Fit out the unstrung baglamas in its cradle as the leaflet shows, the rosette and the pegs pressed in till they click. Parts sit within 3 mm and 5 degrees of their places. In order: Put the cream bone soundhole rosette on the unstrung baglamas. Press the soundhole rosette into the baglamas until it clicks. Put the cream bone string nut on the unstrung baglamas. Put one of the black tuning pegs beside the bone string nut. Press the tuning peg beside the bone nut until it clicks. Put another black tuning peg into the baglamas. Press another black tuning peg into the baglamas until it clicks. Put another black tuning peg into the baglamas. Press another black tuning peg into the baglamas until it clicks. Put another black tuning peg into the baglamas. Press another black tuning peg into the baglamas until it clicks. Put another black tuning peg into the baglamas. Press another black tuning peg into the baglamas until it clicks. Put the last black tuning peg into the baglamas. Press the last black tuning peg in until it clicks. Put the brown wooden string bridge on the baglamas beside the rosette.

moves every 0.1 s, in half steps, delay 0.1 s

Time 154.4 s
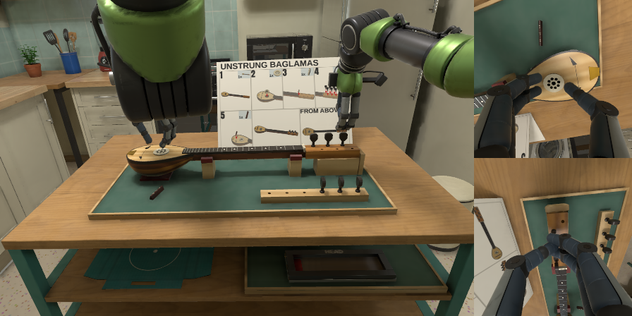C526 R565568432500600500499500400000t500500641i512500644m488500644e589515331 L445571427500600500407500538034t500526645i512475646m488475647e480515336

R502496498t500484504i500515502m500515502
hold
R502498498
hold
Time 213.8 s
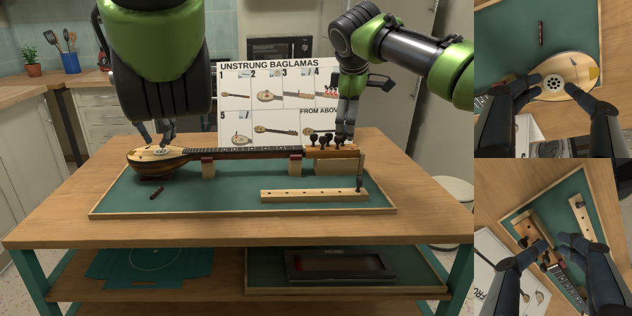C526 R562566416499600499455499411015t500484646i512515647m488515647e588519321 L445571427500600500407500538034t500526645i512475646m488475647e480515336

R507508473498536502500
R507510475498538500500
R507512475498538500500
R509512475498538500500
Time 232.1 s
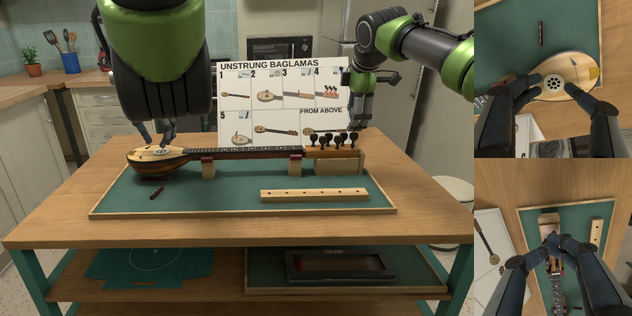C526 R570567427500600499498499400000t500500641i512500644m488500644e591518326 L445571427500600500407500538034t500526645i512475646m488475647e480515336

R503518496
R503518496
R503516496
hold
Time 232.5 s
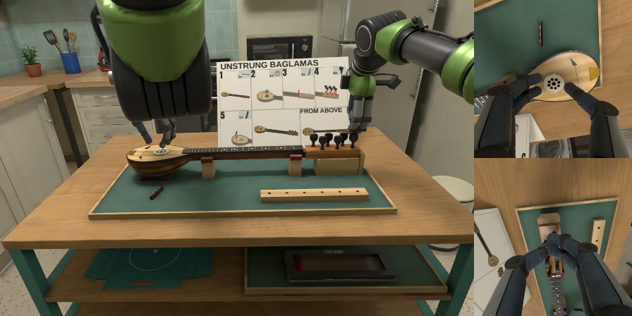C526 R570569427499600500498500400000t500500641i512499644m488499644e591518325 L445571427500600500407500538034t500526645i512475646m488475647e480515336

R503510496
R503510496
R501510494
R501512494
hold
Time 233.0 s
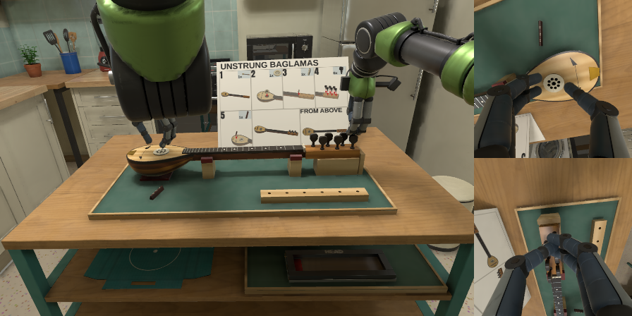C526 R570570427499600500498500400000t500500641i512499644m488499644e591518325 L445571427500600500407500538034t500526645i512475646m488475647e480514336

R503514494
hold
Ri500484491
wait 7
R501500496
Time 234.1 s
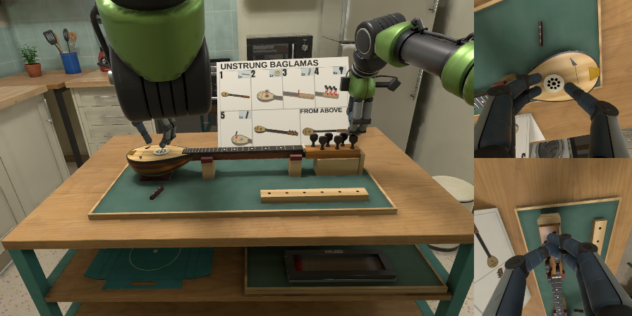C526 R570570427499600500498500400000t500501641i512499644m488499644e591518325 L445571427500600500407500538034t500526645i512475646m488475647e480514336

R501498494
R501490494
R501484494t500518489m500485491
R501480496t500511494i500491495m500492495
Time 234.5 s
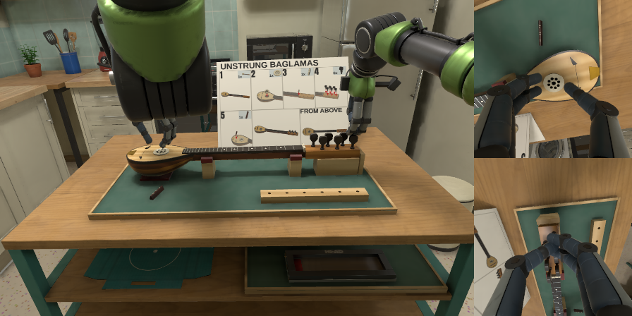C526 R570569427500600499498499400000t500500641i512499644m488499644e591518325 L445571428500600500407500538034t500526645i512475646m488475647e480515336

R501484496t500495501i500505500m500505500
R500490498t500485504i500515502m500515502
Rt500484504i500514502m500514502
hold
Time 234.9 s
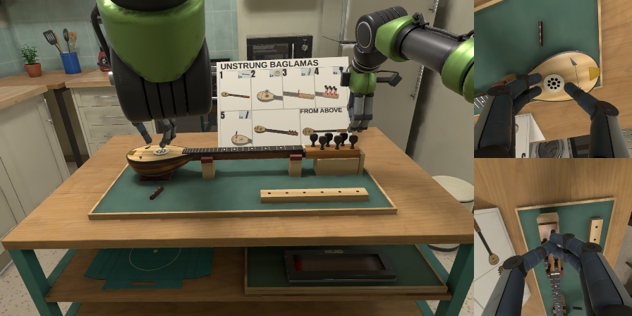C526 R570567426500600499498499400000t500493643i512507645m488507645e591518325 L445571427500600500407500538034t500526645i512475646m488475647e480515336

hold
hold
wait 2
R503494494t500499500i500501500m500501500 L502498488500498500500t500498500i500501500m500502500
R503488494t500498500i500502500m500502500 L502500478500496500500t500494499i500504499m500505499
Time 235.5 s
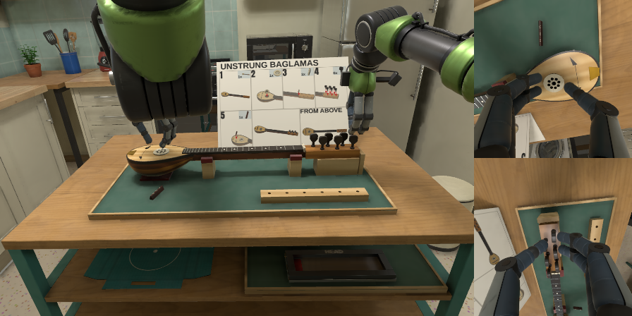C526 R570567427500600499498499400014t500484645i512515646m488515646e591518325 L445571427500600500407500538034t500526645i512475646m488475647e481515336

R501480492502502498500 L502500468500494500500t500497500i500502500m500502500
R500476490502504498500t500498500i500503500m500502500 L501500464t500493498i500506499m500506499
R501476486i500502500m500502500 L501502460500494500500t500499500i500500501m500501500
R503474484500504500500t500498500i500503500m500503500 L501502460t500495499i500503499m500504499
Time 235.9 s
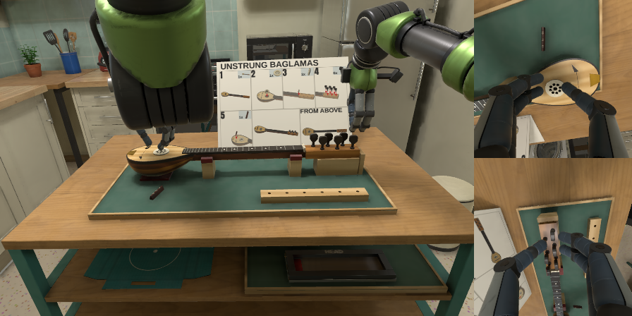C526 R570564426500600500497500400018t500482645i512517646m488517646e591518324 L445571423500600500407500536026t500522645i512478646m488478646e481516332

R507474483500506500500m500502500 L504506458500496500500t500501500i500500501m500500501
R507472483500506500500t500497500i500503500m500503500 L506508458t500497499i500504499m500503499
R510472479500508500500i500502500 L506516456t500501500i500500501m500500501
R509472475500508500500t500497500i500503500m500503500 L506524456t500496499i500503499m500503499
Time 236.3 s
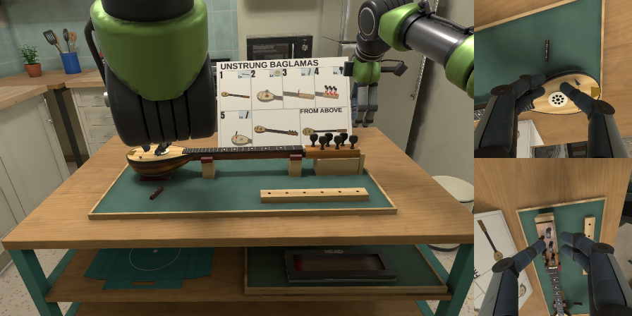C526 R571560423500600500494500400023t500480645i512520646m488519646e592519323 L445572417500600500406500533022t500519644i512480646m488481646e482519326

R510472469500508500500 L504534458t500501501i500501500m500500501
R511474463500508500500t500497500i500503500m500503500 L503538460t500496500i500505499m500504499
R511474461500508500500 L501540470t500501501i500501500m500501500
R511474459500510500500t500497500i500503500m500503500 L502540476t500495499i500504499m500505499
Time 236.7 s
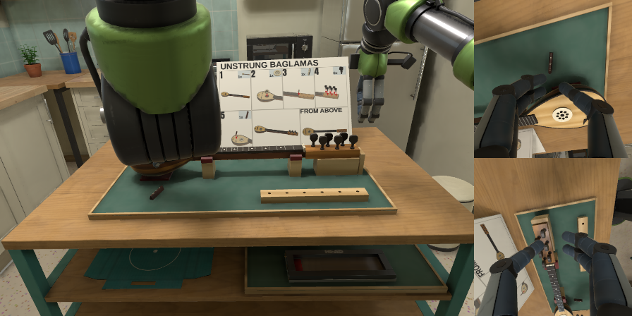C526 R572555419500600501489501401029t500476646i512523646m488522646e592520320 L446577410500600500406500533018t500518644i512482646m488482646e483521320

R512476457498510500500 L503538486t500503501i500498501m500498501
R512478457498510500500t500497500i500503500m500503500 L502536490t500502501m500499501
R512482455498508500500 L501534492i500498501m500497501
R512482457500508500500t500497500i500503500m500503500 L502534490m500499500
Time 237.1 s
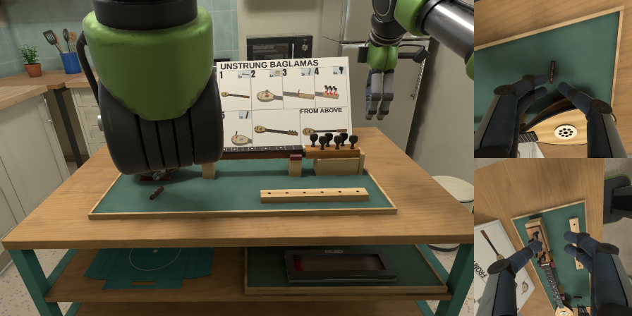C526 R574552412500600500484500401035t500473646i512525647m488525647e593521315 L446584407500600500406500533017t500517645i512483646m488484646e484521318

R514482458500508500500i500502500 L501532492
R513484462500508500500t500499500 L501528494
R511488474 L500518498
hold
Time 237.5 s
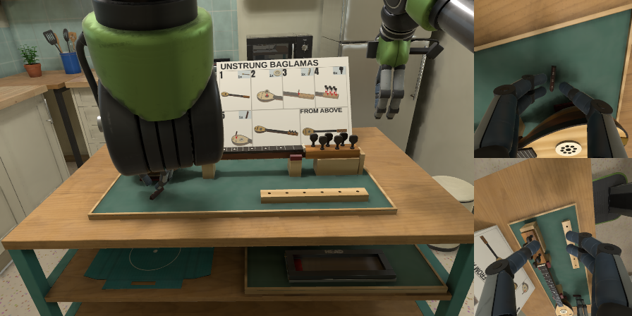C526 R576549406500600500479500402040t500471646i512528647m488528647e595522310 L446590406500600500406500533019t500518645i512482646m488483646e484521317

hold
hold
hold
hold
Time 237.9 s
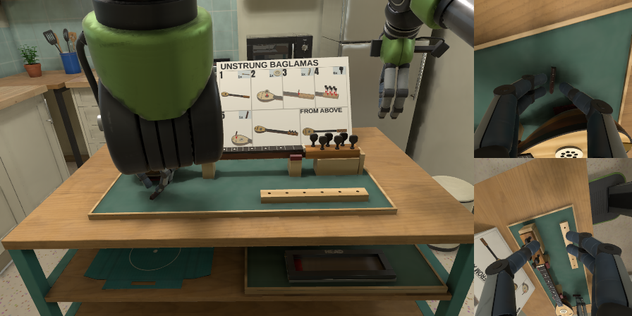C526 R576548404500600500478500402040t500471646i512528647m488528647e595522309 L446591406500600500406500533019t500518645i512482646m488483646e484521318

hold
L502502498t500498500i500501500m500501500
L502506498t500493498i500505499m500505499
L504510499t500498499i500502499m500502499
L502512498t500501500i500500501m500500501
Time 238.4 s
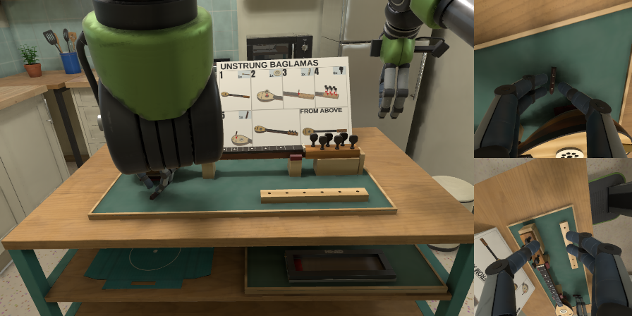C526 R576548404500600500478500402040t500471646i512528647m488528647e595522309 L446592406500600500406500533013t500515644i512485646m488485646e484521318

L502512498i500499501m500499501
L502510498
L502506498t500500501
hold
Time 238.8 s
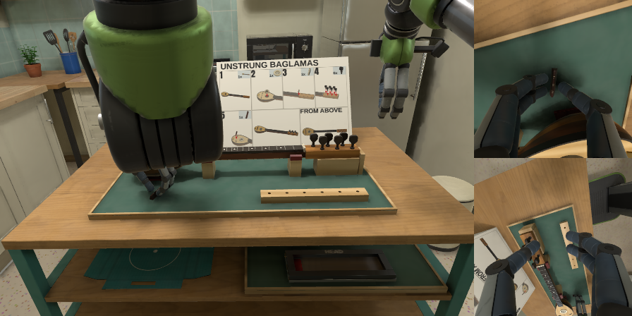C526 R576548404500600500478500402040t500471646i512528647m488528647e595522309 L446594406500600500406500533016t500517645i512484647m488484647e484521318

hold
L502500498
L502502500
hold
hold
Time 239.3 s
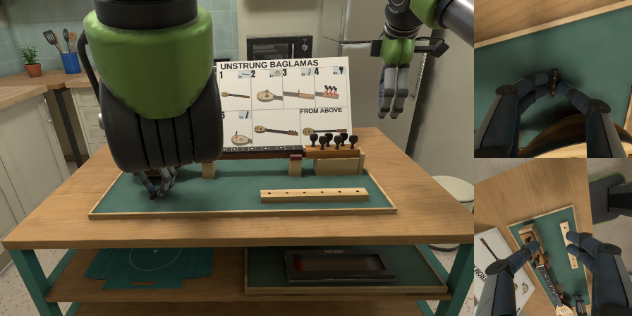C526 R576548404500600500478500402040t500471646i512528647m488528647e595522309 L447595406500600500406500533015t500516646i512484647m488484647e484521318

L500500498
hold
hold
hold
L500498498
Lt500501500
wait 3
L500498498
hold
hold
L500498498
hold
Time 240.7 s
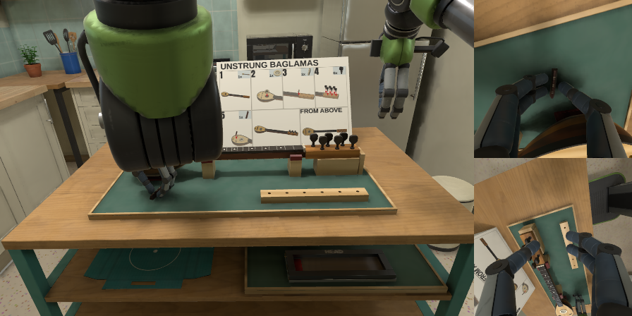C526 R576548404500600500478500402040t500471646i512528647m488528647e595522309 L446595407500600500406500533016t500517646i512484647m488484647e484521319

hold
L500498498
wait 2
Lt500495500i500505500m500505500
hold
Lt500495500i500506500m500506500
Lt500495500i500506500m500506500
Lt500495500i500506500m500506500
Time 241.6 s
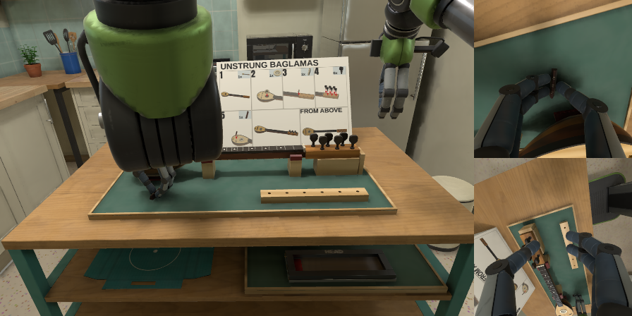C526 R576548404500600500478500402040t500471646i512528647m488528647e595522309 L446595407500600500406500533007t500513646i512488647m488489647e484521319

Lt500495500i500506500m500506500
Lt500497498i500502498m500502498
Lt500496497i500503497m500503497
hold
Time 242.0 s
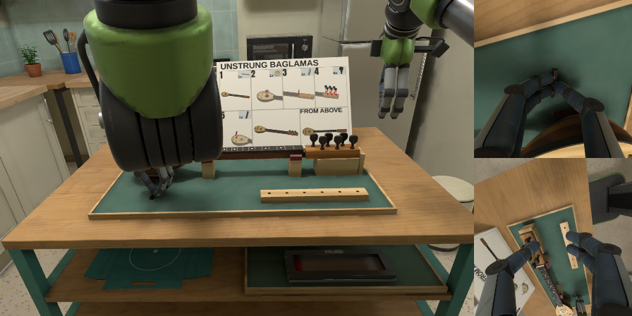C526 R576548404500600500478500402040t500471646i512528647m488528647e595522309 L446595407500600500406500533002t500510646i512492648m488492648e484521319

Lt500494498i500505499m500505499
hold
hold
hold
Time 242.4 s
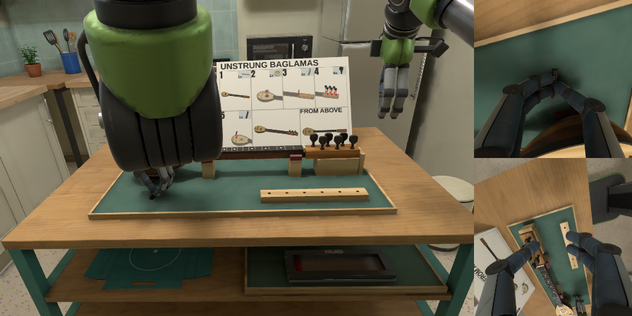C526 R576548404500600500478500402040t500471646i512528647m488528647e595522309 L446595407500600500406500533001t500510645i512492647m488492647e484521319

hold
L500496498
L498494498
L498488498
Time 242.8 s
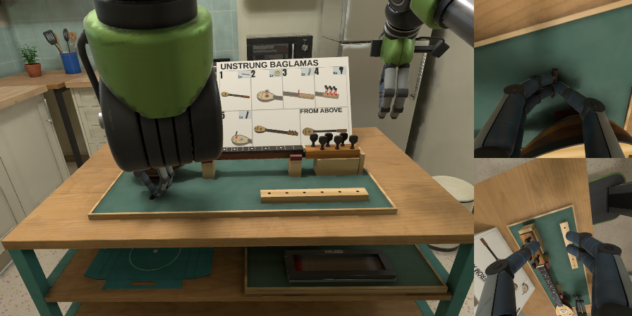C526 R576548404500600500478500402040t500471646i512528647m488528647e595522309 L446595407500600500406500533001t500510646i512492647m488492647e484521319

L500486498
L500488498
hold
hold
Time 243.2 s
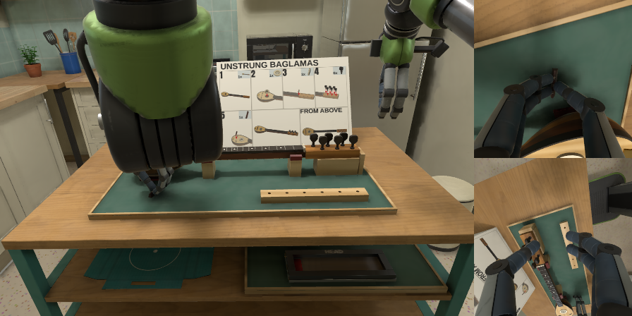C526 R576548404500600500478500402040t500471646i512528647m488528647e595522309 L446593407500600500406500533000t500510646i512492647m488492647e484521318

hold
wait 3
L502488498
L502476500
L502466500
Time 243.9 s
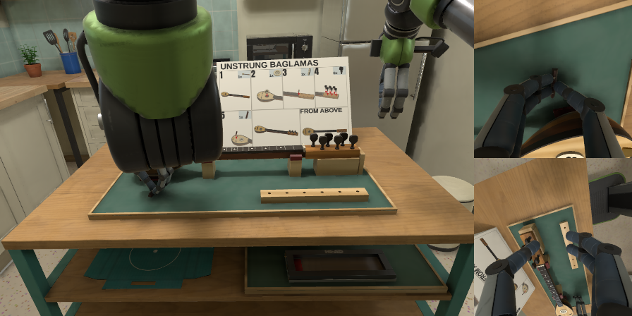C526 R576548404500600500478500402040t500471646i512528647m488528647e595522309 L446592407500600500406500533000t500510646i512492647m488492647e484521318

L502462498500498500500
L500460498
L500460498500496500500
L500458500500496500500
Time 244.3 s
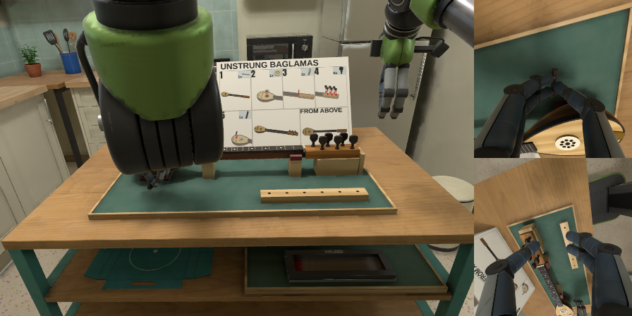C526 R576548404500600500478500402040t500471646i512528647m488528647e595522309 L446587407500600500405500533000t500510646i512492647m488492647e484521318

L499456506500494498500
L494454511500492498500
L489452518500490498500
L483454525500488498500
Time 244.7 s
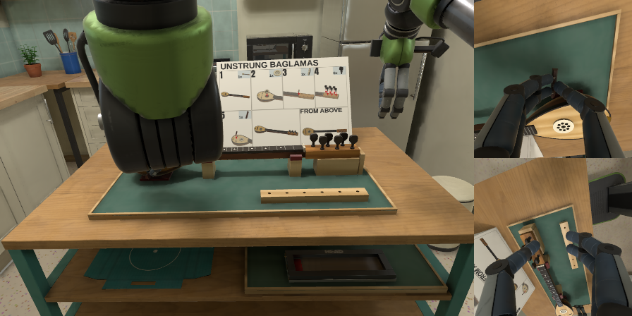C526 R576548404500600500478500402040t500471646i512528647m488528647e595522309 L446579408501600500404501529000t500510646i512492647m488492647e483521320

L480460529498484498500
L480472533498484498500
L481482537498482498500
L478490541500482498500
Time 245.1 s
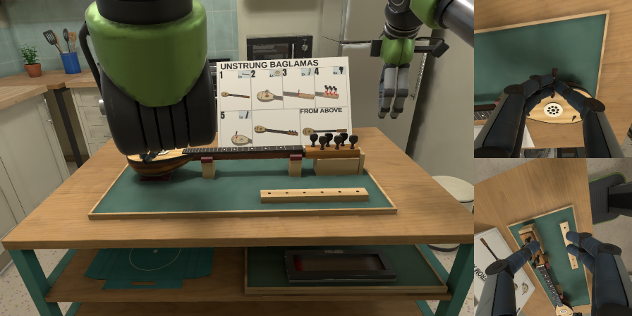C526 R576548404500600500478500402040t500471646i512528647m488528647e595522309 L443573413502600500402502522000t500510646i512492647m488492647e481519325

L476496544500482498500
L474498544500482498500
L474498544500484498500
L478498541500486498500
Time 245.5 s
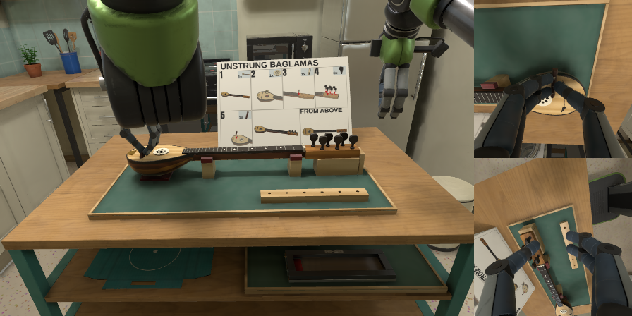C526 R576548404500600500478500402040t500471646i512528647m488528647e595522309 L438573421504600500401504510000t500510646i512492647m488492647e477514337

L483498538500490500500
L488502532500492500500
L489506526500494500500
L492508521t500496499i500505498m500505498
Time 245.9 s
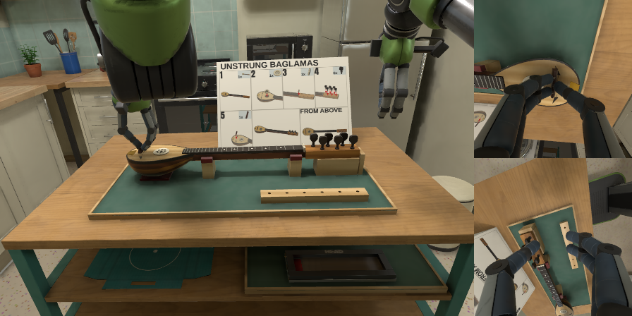C526 R576548404500600500478500402040t500471646i512528647m488528647e595522309 L435573427505600500400505505000t500510646i512492647m488492647e475510343

L493508517
hold
L499502504
hold
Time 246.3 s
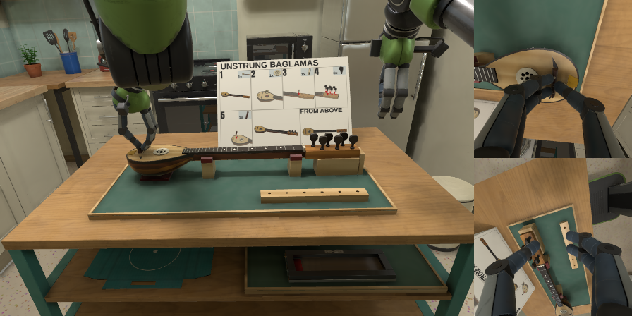C526 R576548404500600500478500402040t500471646i512528647m488528647e595522309 L434575431505600500400505503000t500510646i512492647m488493647e474507348

hold
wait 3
L502502498
L502506498500498500500
L502508500
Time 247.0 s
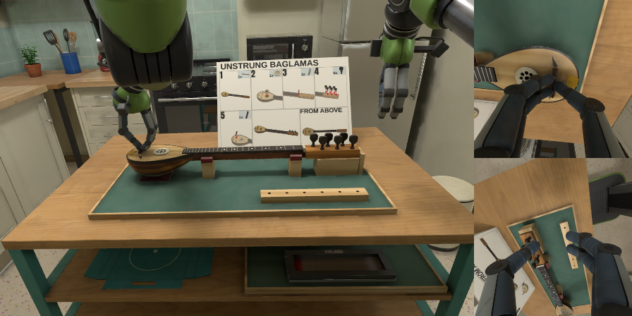C526 R576548404500600500478500402040t500471646i512528647m488528647e595522309 L434575431505600500400505503000t500510646i512493647m488493647e474507348

L500506500
L500504498
L500500498
hold
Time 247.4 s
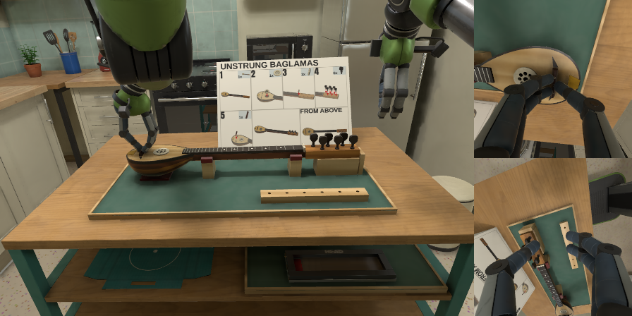C526 R576548404500600500478500402040t500471646i512528647m488528647e595522309 L434577431505600500400505502000t500510646i512493647m488493647e474506349

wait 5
L502498498
L502500498
hold
L500502498
hold
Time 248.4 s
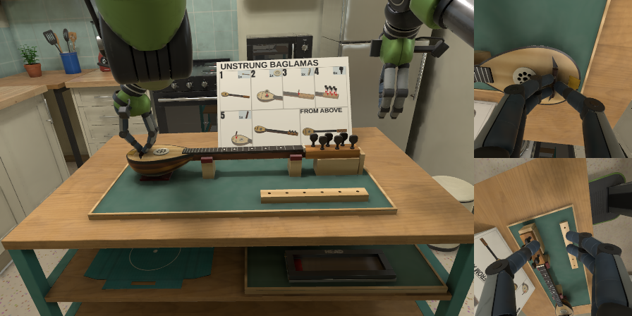C526 R576548404500600500478500402040t500471646i512528647m488528647e595522309 L434577431505600500400505502000t500510646i512493647m488493647e474506349

hold
L500500498
hold
hold
L500498498
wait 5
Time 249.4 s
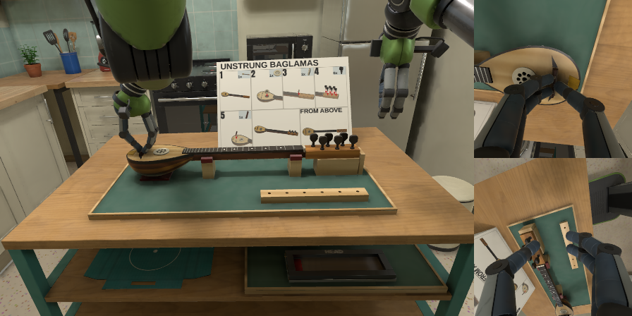C526 R576548404500600500478500402040t500471646i512528647m488528647e595522309 L434577431505600500400505502000t500510646i512493647m488493647e473506349

Li500503499m500504498
Lt500498499i500501499m500502499
Lt500501500i500499500m500499500
Lt500502500i500498500m500498500
Lt500503500i500497500m500497500
Lt500504500i500496500m500496500
Lt500507500i500493500m500493500
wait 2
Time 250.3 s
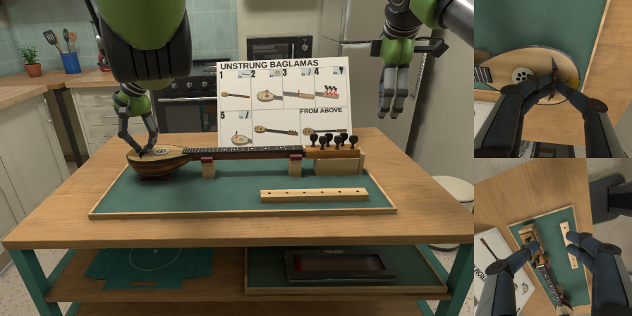C526 R576548404500600500478500402040t500471646i512528647m488528647e595522309 L434577431505600500400505502010t500515646i512488647m488488647e473506349

Lt500503499
hold
L503494496t500499499
L503486496t500500501i500498499m500498499
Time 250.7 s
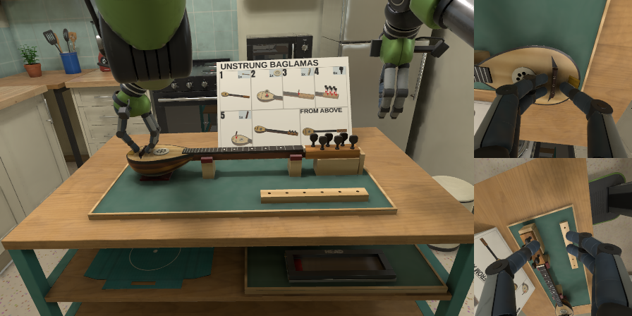C526 R576548404500600500478500402040t500471646i512528647m488528647e595522309 L434577431505600500400505502019t500519645i512484647m488484647e473506349

L503476496t500500501
L504464499t500502501i500497500m500497500
L502458498t500505499i500494500m500494500
L502456498t500502499i500498500m500498500
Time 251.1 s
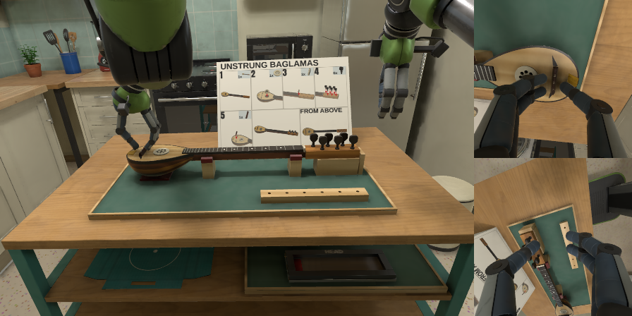C526 R576548404500600500478500402040t500471646i512528647m488528647e595522309 L434574431505600500400505502020t500519646i512482646m488482646e474507348

L502464498t500505500i500494500m500494500
L500472498t500504500
L500482498
hold
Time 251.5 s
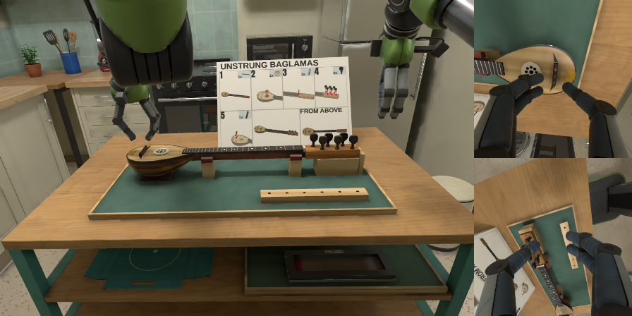C526 R576548404500600500478500402040t500471646i512528647m488528647e595522309 L434568431505600500400505502031t500524646i512477647m488477647e474507348

hold
hold
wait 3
L504488491
L503480482t500501500i500499500m500499500
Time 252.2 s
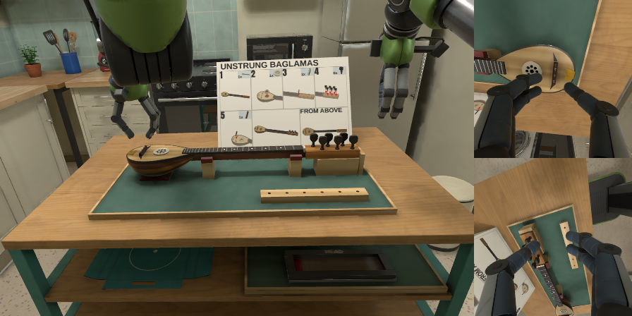C526 R576548404500600500478500402040t500471646i512528647m488528647e595522309 L434567431505600500400505502034t500526645i512475647m488475647e474507348

L501474474500500502500
L496472469t500502500i500498500m500498500
L492470464
L491470460500500502500t500502500i500498500m500498500
